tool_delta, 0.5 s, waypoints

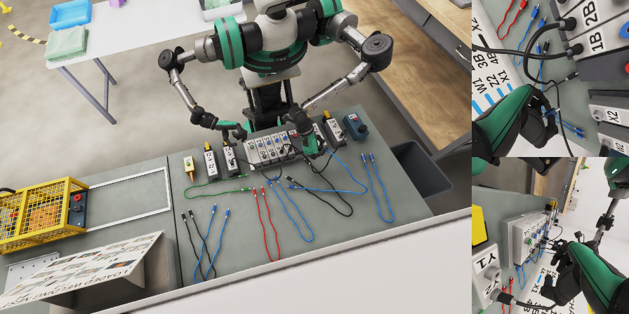R -60 850 493, 44 46 -77, 87 0 50, 11, tips 18 29 106, 17 65 107, 7 43 74, -10 40 66, -21 39 59. L 289 868 462, 83 55 7, 30 -55 78, 2, tips 18 -35 107, 18 -59 108, 6 -45 63, -10 -43 56, -22 -42 51. Base. Camera 992, -8 89 45, 100 9 0

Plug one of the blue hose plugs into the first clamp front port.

R500500500500500500501t500499500i500500500m500500500r500500500l501500499 L505514499521471478499t502483490i504516490m500501501r500500499l501501501 B500500500
